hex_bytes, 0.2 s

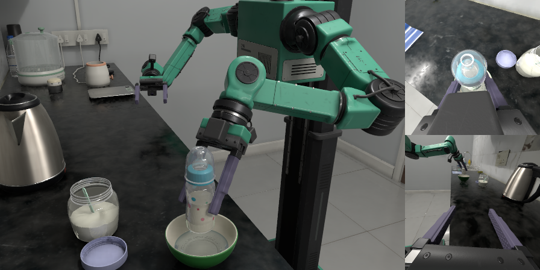R -170 336 1120, 10 23 -97, -99 0 -10, 80. L -6 323 497, -35 77 -53, -84 0 55, 48. Camera 441, 0 38 92, 100 0 0

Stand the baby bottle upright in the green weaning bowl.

8008008008008008000017EC7F381680080080073E
